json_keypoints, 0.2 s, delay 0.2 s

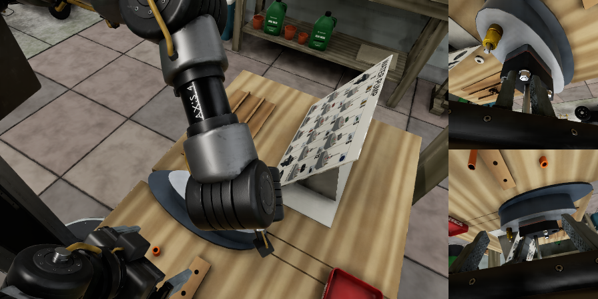R 466 -7 992, 17 56 -81, -96 29 0, 110. L 544 160 947, -24 40 -88, -86 -51 0, 22. Base. Camera 602 -128 1468, -18 61 -77, 94 34 5
{"right": {"points": [445.2, -74.8, 1088.6, 528.0, -26.3, 991.7, 404.1, 11.7, 991.4]}, "left": {"points": [572.9, 111.7, 1053.0, 526.0, 149.4, 947.0, 562.3, 170.7, 946.9]}, "base": [0.0, 0.0, 0.000]}

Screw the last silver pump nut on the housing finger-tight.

{"right": {"points": [445.0, -74.6, 1088.8, 527.8, -26.1, 991.9, 403.9, 11.9, 991.7]}, "left": {"points": [586.8, 124.4, 1052.9, 530.2, 144.8, 947.0, 557.5, 176.8, 946.9]}}
